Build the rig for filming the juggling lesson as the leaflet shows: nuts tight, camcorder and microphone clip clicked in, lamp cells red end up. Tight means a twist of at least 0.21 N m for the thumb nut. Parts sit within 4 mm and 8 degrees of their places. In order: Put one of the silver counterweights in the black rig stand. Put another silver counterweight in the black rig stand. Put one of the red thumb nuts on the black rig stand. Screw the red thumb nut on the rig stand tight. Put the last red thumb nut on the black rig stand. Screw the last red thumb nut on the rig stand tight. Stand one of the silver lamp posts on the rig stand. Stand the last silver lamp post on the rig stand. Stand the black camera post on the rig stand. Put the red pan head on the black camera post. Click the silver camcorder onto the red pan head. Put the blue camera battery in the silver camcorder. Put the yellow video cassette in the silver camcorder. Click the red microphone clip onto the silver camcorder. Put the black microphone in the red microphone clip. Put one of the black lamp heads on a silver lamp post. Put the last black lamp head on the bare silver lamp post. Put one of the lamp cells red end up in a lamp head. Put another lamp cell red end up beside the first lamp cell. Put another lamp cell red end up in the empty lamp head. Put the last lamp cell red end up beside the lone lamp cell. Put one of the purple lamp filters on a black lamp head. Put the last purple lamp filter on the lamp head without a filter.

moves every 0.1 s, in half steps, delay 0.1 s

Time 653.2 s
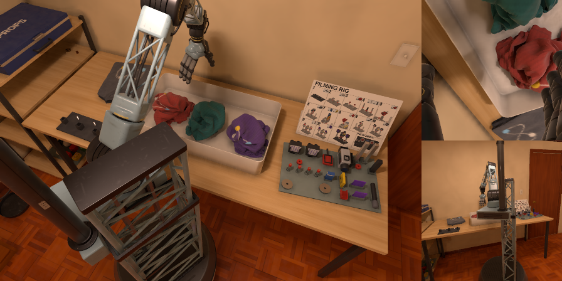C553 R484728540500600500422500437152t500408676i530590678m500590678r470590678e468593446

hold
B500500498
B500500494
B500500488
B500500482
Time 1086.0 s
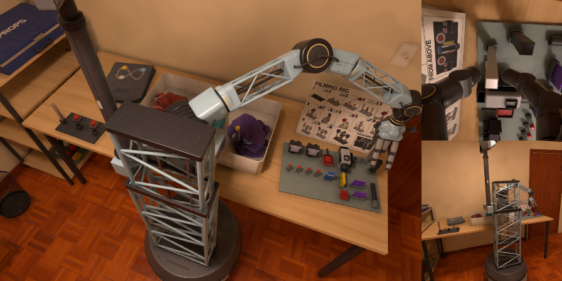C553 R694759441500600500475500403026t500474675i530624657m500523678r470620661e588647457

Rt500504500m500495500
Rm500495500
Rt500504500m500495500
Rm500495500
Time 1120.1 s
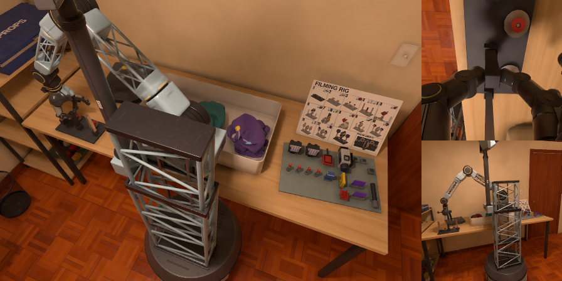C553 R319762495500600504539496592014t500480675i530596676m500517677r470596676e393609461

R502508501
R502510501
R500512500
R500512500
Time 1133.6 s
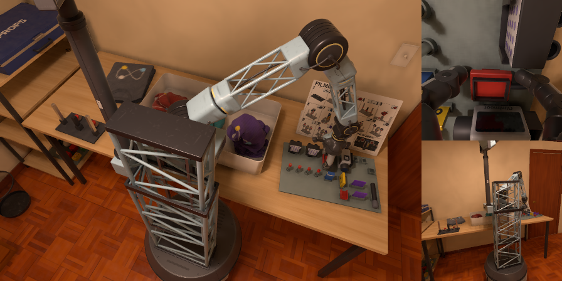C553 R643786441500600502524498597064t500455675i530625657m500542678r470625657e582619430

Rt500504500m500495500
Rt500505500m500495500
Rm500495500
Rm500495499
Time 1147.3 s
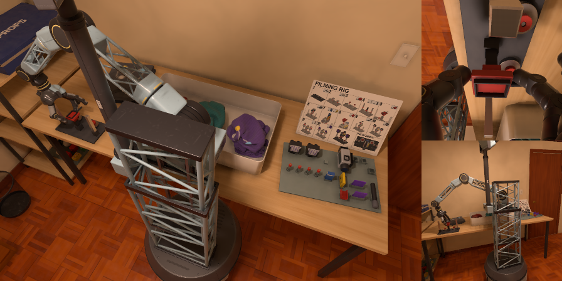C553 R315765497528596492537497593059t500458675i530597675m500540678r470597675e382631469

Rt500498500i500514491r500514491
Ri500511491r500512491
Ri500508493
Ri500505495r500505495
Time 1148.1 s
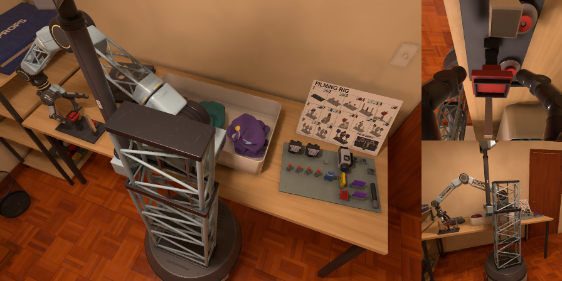C553 R315765497528596492537497593070t500452675i530624657m500545678r470624657e382631469

Rt500499501i500498501m500501500r500499501
Rt500489504i500492507m500510503r500492507
Rt500474504i500481513m500523503r500481514
Rt500465502i500473518m500537501r500472518
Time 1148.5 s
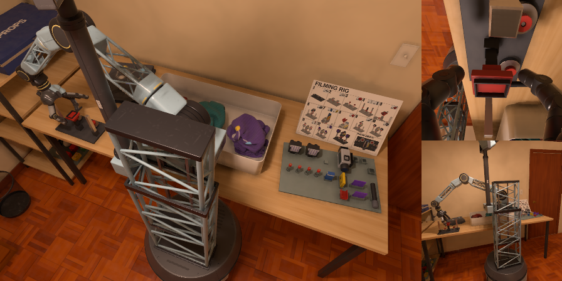C553 R315765497528596492537497593082t500446678i530620661m500552680r470620661e382631469

Rt500469498i500474514m500534497r500474514
Rr500484508
Rt500487496i500492503
hold
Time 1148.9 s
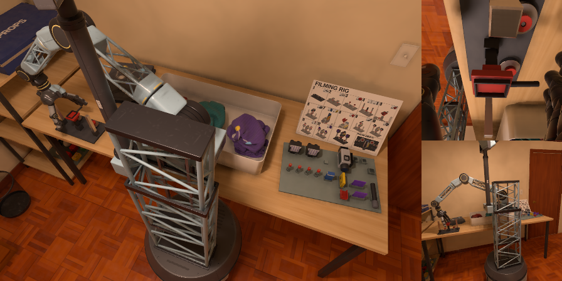C553 R315765497528596492537497593152t500413678i530592677m500589679r470592677e382631469

Rt500496499r500499501
R501494498t500502500i500496501m500497500r500496501
R501484498t500507500i500493500m500494500r500493500
R501466498t500509500i500490500m500491500r500490500
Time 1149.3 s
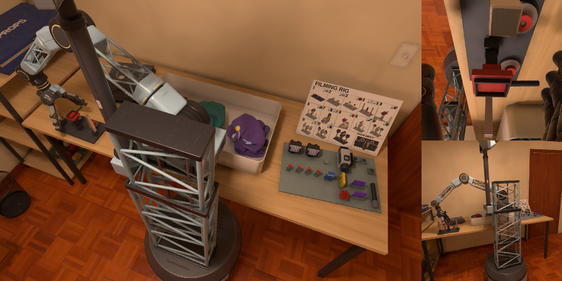C553 R315764497528596492537497593152t500409677i530588678m500588678r470589679e382630468

R501446498t500510499i500490499m500490499r500490499
R502422501t500509499i500490500m500490500r500490500
R505400504t500508499i500490500m500490500r500490500
R523392513t500507500i500490500m500490500r500490500
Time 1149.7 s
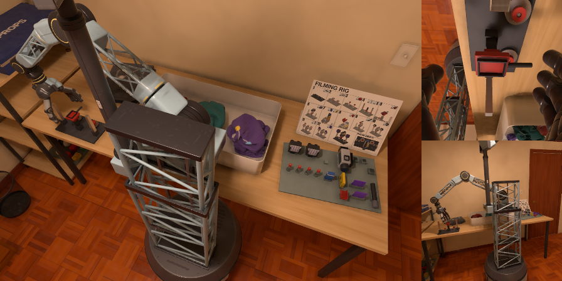C553 R315751497528596492537497593130t500421676i530575678m500575678r470575678e385624467

R563402526t500507500i500489500m500489500r500490500
R612426538t500507500i500489500m500489500r500489500
R660460550t500508500i500489500m500489500r500489500
R687486554498496499500t500508500i500489500m500489500r500489500
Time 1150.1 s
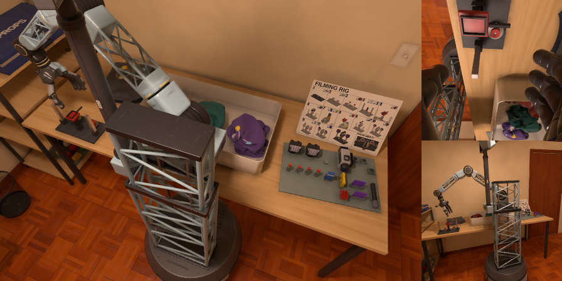C553 R331734503528596492537497593108t500429676i530561678m500561678r470562678e397608466

R700498556500486500500t500509500i500489500m500489500r500489500
R704498555501474503500t500509499i500495500m500495500r500495500
R712496557500468504500t500510499i500495500m500495500r500495500
R715496561500466504500t500510500r500496500
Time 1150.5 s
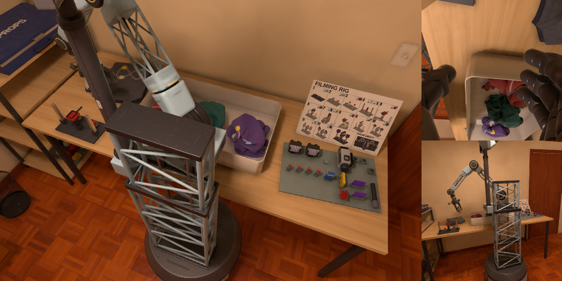C553 R371733514526596496525497597088t500439676i530551678m500551678r470551678e420591467

R706502561500468504500t500499500i500499500m500499500r500499500
R694506557501470503500t500508500i500494500m500494500r500494500
R682502551501472503500t500503500i500499500m500499500r500499500
R672494544501474503500t500505500
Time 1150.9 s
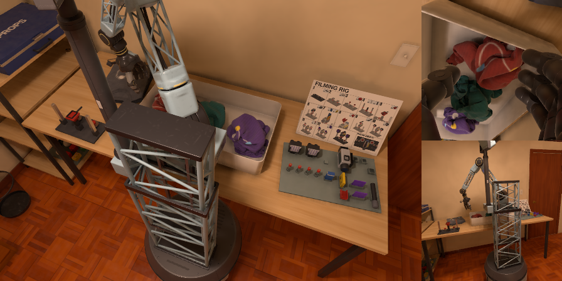C553 R413734526523597501503498600077t500446676i530546678m500546678r470547678e442580466

R662492531500474504500t500505500i500499500m500499500r500499500
R652494515498476504500t500503500i500501500m500501500r500501500
R649496505499476502500
R641498497499478502500r500501500
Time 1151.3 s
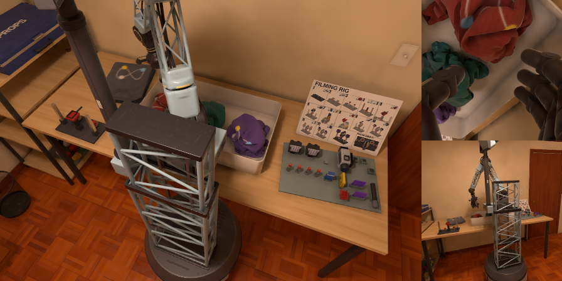C553 R446733531519598504484499599073t500450676i530547678m500547678r470547678e460574464

R634500489499480502500
R629500486499480502500
R624500482499482502500
R617500478499482502500
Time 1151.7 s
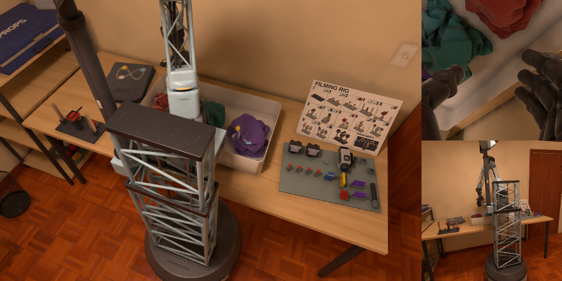C553 R473733529516598507469498595074t500450676i530547678m500547678r470547678e473571459

R610500475499484502500
R604500472499484502500
R602498471499484502500
R599498470497484501500
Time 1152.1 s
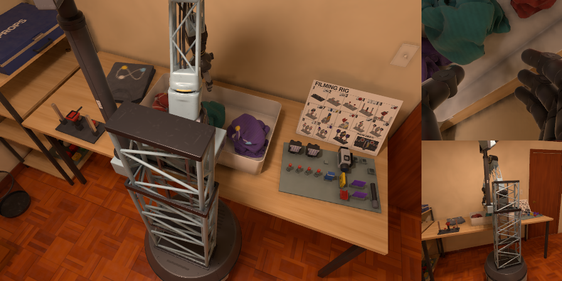C553 R495733524513599508458498591074t500450676i530547678m500547678r470547678e484569454

R593498467497486501500
R592498466497486501500
R592496464499484502500
R591496462499484502500
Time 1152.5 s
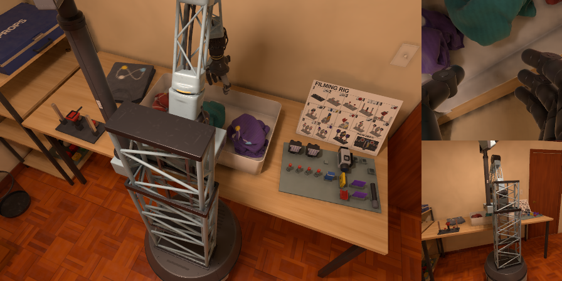C553 R515732517510599508448499586074t500450676i530547678m500547678r470547678e493568449

R590496461497486501500
R589496463497486501500
R589496463497486501500
R591496457497484501500
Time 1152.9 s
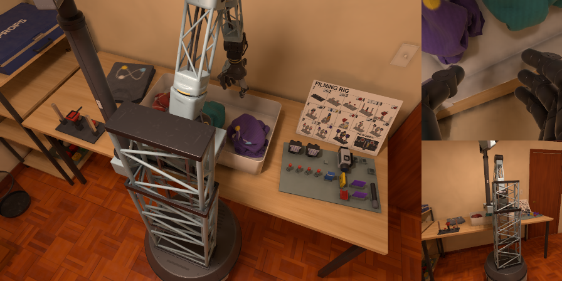C553 R533732509508599508439498579074t500450676i530547678m500547678r470547678e501567444

R595498454497484501500
R598500454497484501500
R598500454498486499500
R602500449497484501500
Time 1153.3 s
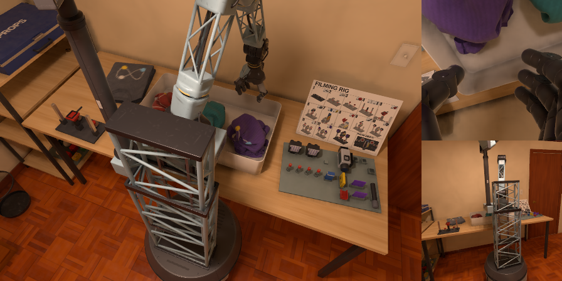C553 R553731500506600507430499572074t500450676i530547678m500547678r470547678e510568439

R607498447497482501500
R614500446497482501500
R619500442497482501500
R630500436496480500500
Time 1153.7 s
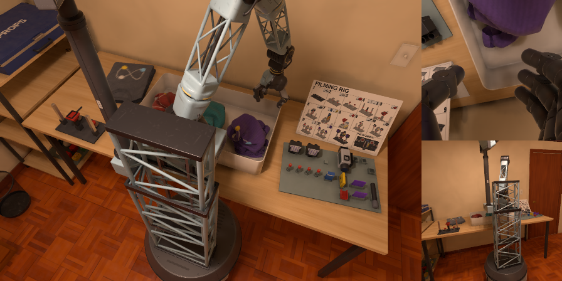C553 R575731488503600506422499562074t500450676i530547678m500547678r470547678e521571434

R643500429496478500500
R657502422496474500500
R673502412496470500500
R682502403495468502500
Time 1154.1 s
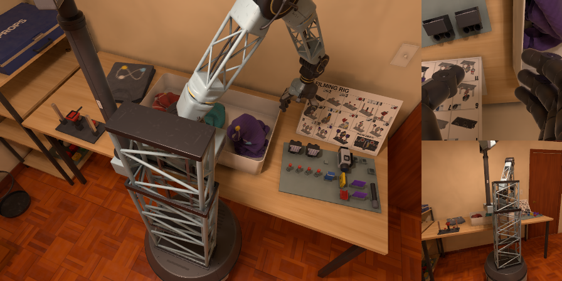C553 R605731473501600504412499548074t500450676i530547678m500547678r470547678e537576426

R682502397493468501500
R678506397494472499500
R678508401496480498500
R666528409497488496500
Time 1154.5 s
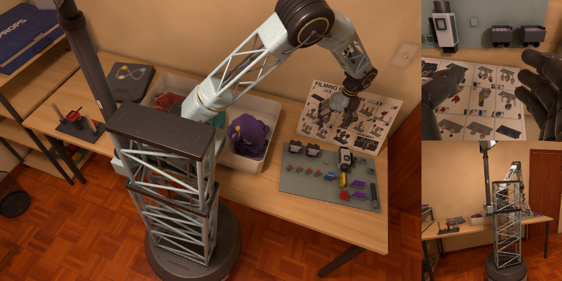C553 R642732452499600500404498528074t500450676i530547678m500547678r470547678e558589416

R637562426
R590596450
R543614479
R512612499
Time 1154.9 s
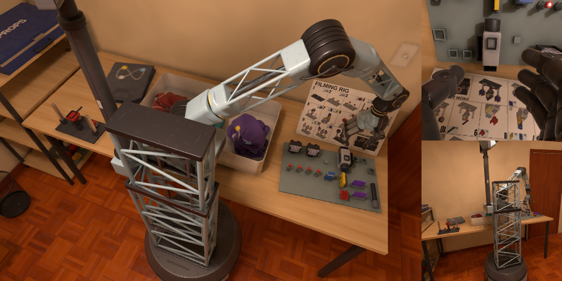C553 R667746437498600500403498524074t500450676i530547678m500547678r470547678e576608409

R500598509
R499576506
R498552504
R496528503
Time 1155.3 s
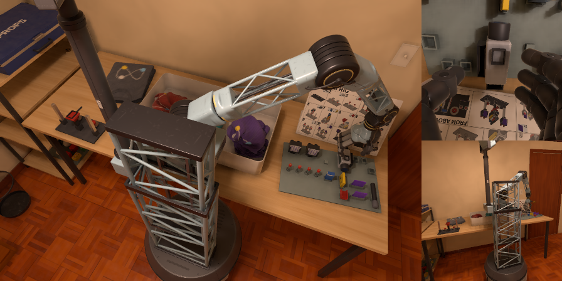C553 R668765438499600499403500524074t500450676i530547678m500547678r470547678e585619410

R496510503
R499502502
hold
hold
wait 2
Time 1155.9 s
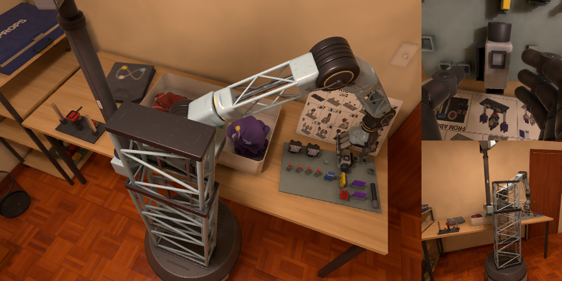C553 R668767438500600499403500524074t500450676i530547678m500547678r470547678e586621410

R497500501
hold
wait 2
R499506502
R498512504501500503500
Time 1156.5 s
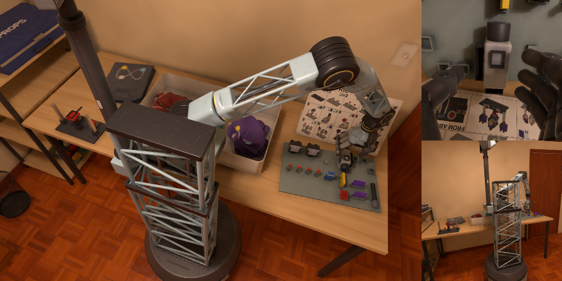C553 R667767438500600499403500524074t500450676i530547678m500547678r470547678e586621410

R498522504
R499530502501500503500
R499540502
R501544503501500503500
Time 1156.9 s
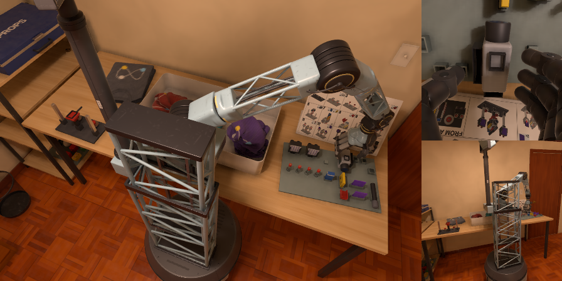C553 R667771439498600500403499524074t500450676i530547678m500547678r470547678e587624410

R499542502
R497536501
R497526501
R497518501
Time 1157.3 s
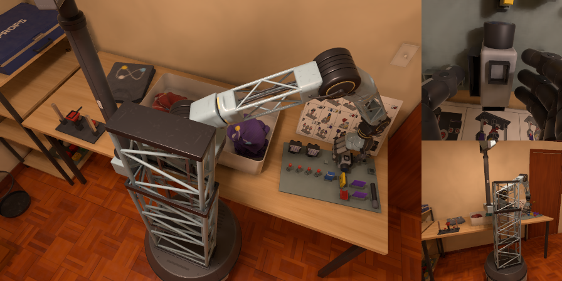C553 R667780439497600500403497524074t500450676i530547678m500547678r470547678e591630411

R500510500
hold
hold
hold
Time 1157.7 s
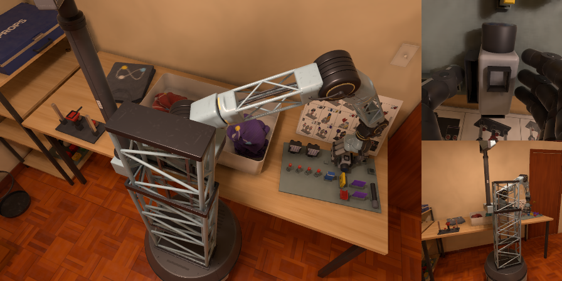C553 R667782439497600500403497524074t500450676i530547678m500547678r470547678e591632411

R502498501t500503500i500497500m500496500r500496500
Rt500505500i500495500m500495500r500495500
Rt500505500i500495500m500495500r500495500
Rt500505500i500495500m500495500r500495500
Rt500505500i500495500m500495500r500495500
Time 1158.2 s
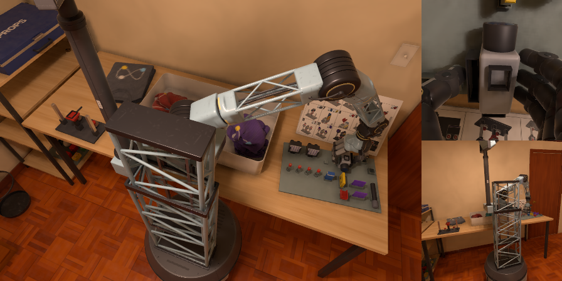C553 R667782439497600500403497524065t500454676i530543678m500543678r470543678e591632411

Rt500505500i500495500m500495500r500495500
Rt500501500i500495500m500495500r500495500
R500500500i500495500m500495500r500495500
Rt500499500i500495500m500495500r500495500
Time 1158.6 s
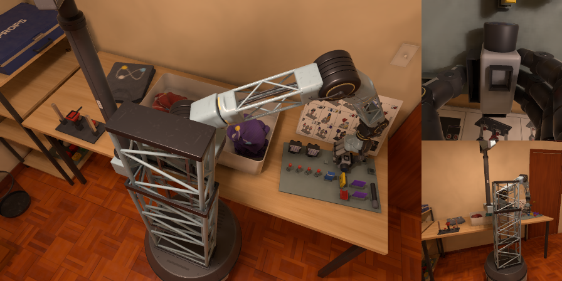C553 R667782439497600500403497524057t500457676i530537678m500537678r470537678e591632411

Rt500506499i500498499m500498499r500498499
Rt500519496i500494498m500493498r500493498
Rt500530492i500488497m500488497r500488497
R500498500t500531491i500485497m500485497r500485497
R500496500t500531490i500484496m500483496r500483496
R500494500t500530491
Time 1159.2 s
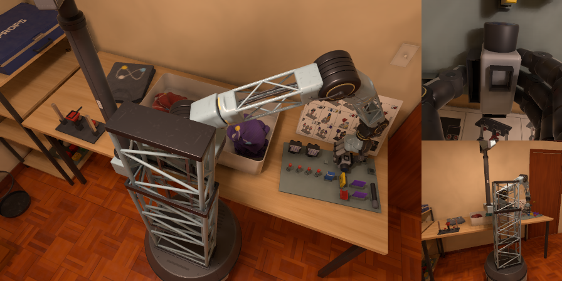C553 R667782439497600500403497524053t500460676i530536678m500536678r470536678e591632411

R500490500
R500486500
R500482500
R499476502
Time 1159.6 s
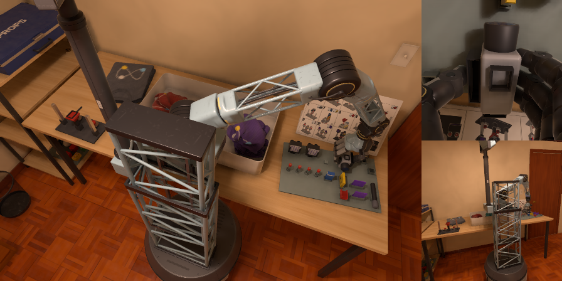C553 R667781439497600500403497524053t500460675i530536678m500536678r470536678e591631411

R499468502
R498462499
R498456499
R500456500
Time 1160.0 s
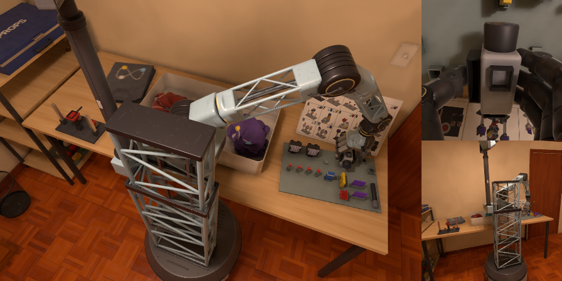C553 R667775439498600500403498524053t500460675i530536678m500536678r470536678e589628410

R500470500
R500488500
hold
hold
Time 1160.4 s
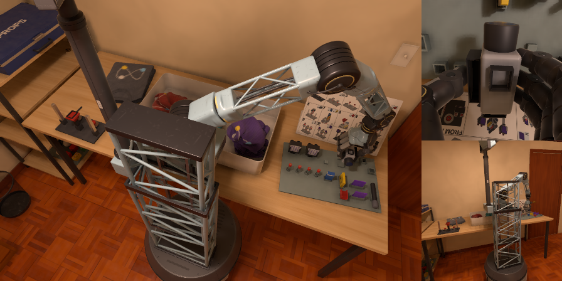C553 R667770439497600500403497524053t500460675i530536678m500536678r470536678e587624410

R500484500
R500470500e488482506
R500448500
R496432503
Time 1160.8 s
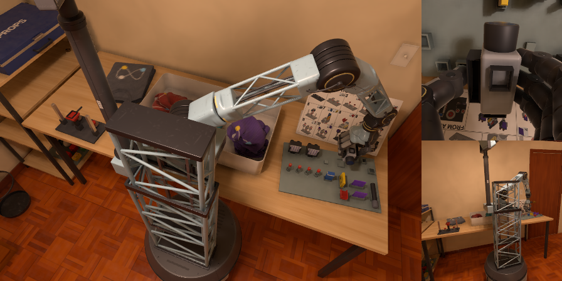C553 R668766439497600500403497524053t500460675i530536678m500536678r470536678e586622410

R490408506
R477392511
R456380523
R429380537
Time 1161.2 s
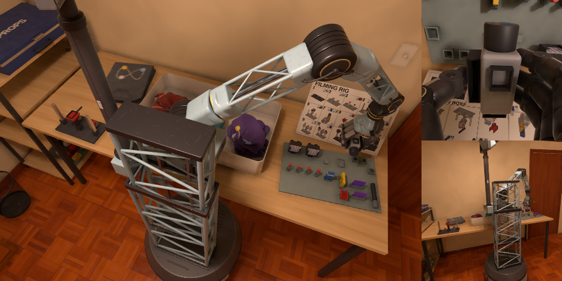C553 R664747441498600500403498524053t500460675i530536678m500536678r470536678e579612410

R394400560
R363428578
R338462593
R326486594499502502500
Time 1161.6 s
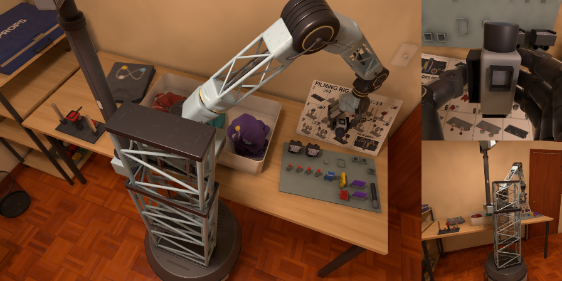C553 R642729454499600500403498525052t500460675i530536678m500536678r470536678e562592414

R317496596
R313494595501502503500
R310492595501502503500
R309494593501504503500
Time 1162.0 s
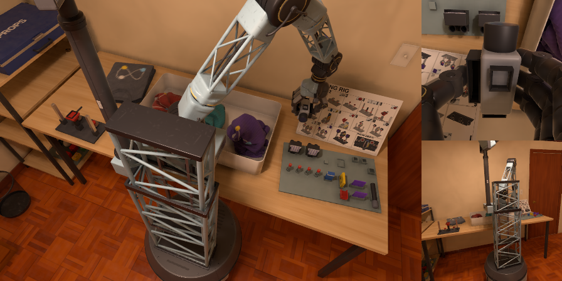C553 R605728474499600500403499526052t500460675i530536678m500536678r470536678e542579423

R308496590
R309498584500502504500
R316500578500502504500
R328500577
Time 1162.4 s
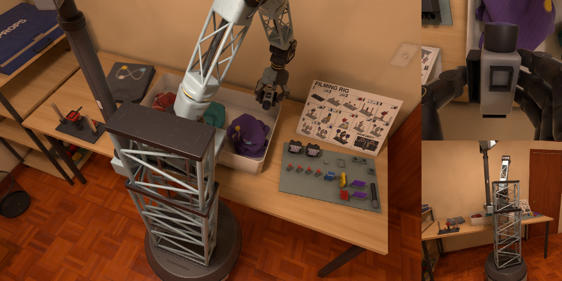C553 R566728492498600500404498528052t500460675i530536678m500536678r470536678e523571431

R336498574501502503500
R340496570
R345496565501502503500
R353500563501502503500
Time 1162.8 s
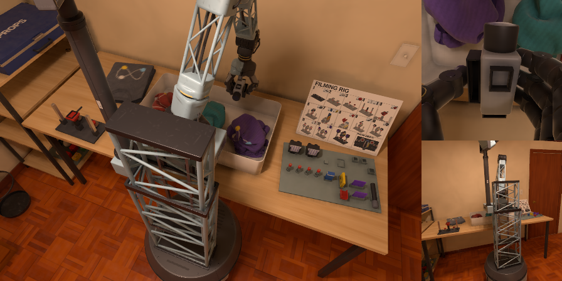C553 R533727506498600500405498530052t500460675i530536678m500536678r470536678e510568437

R360502562501502503500e477502538
R361500558501502503500
R361498553501502503500
R357498549501502503500
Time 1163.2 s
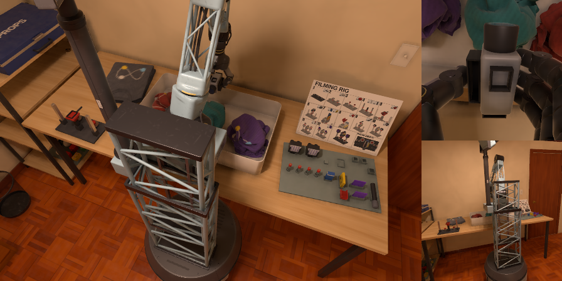C553 R504728518498600500405498532052t500460675i530536678m500536678r470536678e504568445

R356498542
R355496535501502503500
R356496528
R355498521501502503500
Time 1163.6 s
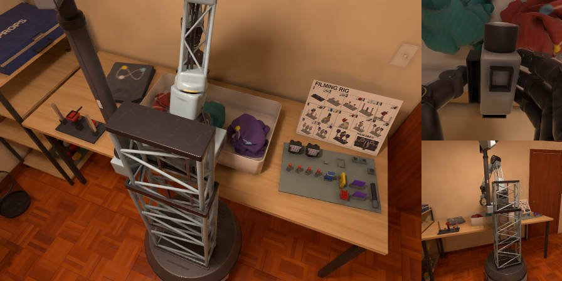C553 R474727526498600500406498533052t500460675i530536678m500536678r470536678e496569453

R354502512
R353502505501502503500
R353502496
R351502491
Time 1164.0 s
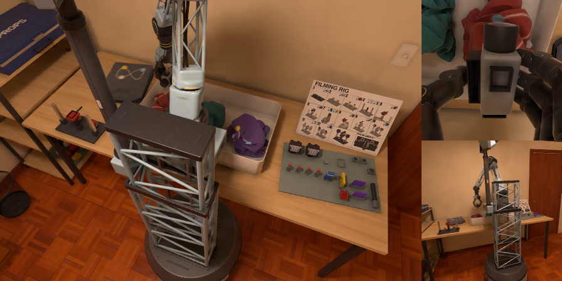C553 R444728529498600501406498534052t500460675i530536678m500536678r470536678e486572461

R353502483500502500500
R352500476
R352498471501502503500
R352498462
